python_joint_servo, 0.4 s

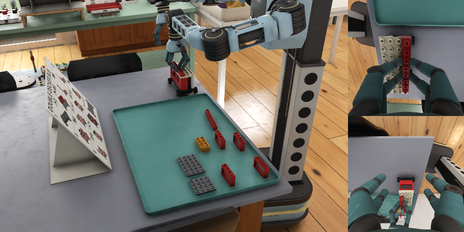R joints 59 57 -53 97 -86 95 23, 470 -241 918, -8 34 -94, -97 -22 1, 80, tips 19 -48 131, 19 48 131, -19 48 131, -19 -48 131. L joints 75 12 -81 87 -102 94 86, 445 -22 875, -4 -3 -100, 97 23 -4, 8, tips 19 13 129, 19 -12 131, -19 -13 130, -19 12 130. Torso joints 654. Base. Camera 574 1417 1510, -6 -85 -52, -100 9 -3
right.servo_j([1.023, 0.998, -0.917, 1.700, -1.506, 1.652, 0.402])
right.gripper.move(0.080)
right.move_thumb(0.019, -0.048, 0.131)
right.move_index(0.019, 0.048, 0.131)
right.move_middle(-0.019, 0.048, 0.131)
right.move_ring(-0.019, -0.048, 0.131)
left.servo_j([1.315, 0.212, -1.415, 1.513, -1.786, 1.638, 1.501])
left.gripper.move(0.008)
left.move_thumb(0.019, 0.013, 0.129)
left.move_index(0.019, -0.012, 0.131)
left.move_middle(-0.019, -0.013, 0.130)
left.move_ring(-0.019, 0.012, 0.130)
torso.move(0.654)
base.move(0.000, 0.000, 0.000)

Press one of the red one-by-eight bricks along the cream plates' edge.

right.servo_j([1.023, 1.001, -0.916, 1.704, -1.505, 1.652, 0.404])
right.move_thumb(0.019, -0.049, 0.131)
right.move_ring(-0.019, -0.047, 0.131)
left.servo_j([1.314, 0.214, -1.417, 1.518, -1.786, 1.640, 1.506])
left.gripper.move(0.009)
left.move_thumb(0.019, 0.015, 0.129)
left.move_index(0.019, -0.014, 0.131)
left.move_middle(-0.019, -0.015, 0.130)
left.move_ring(-0.019, 0.014, 0.130)
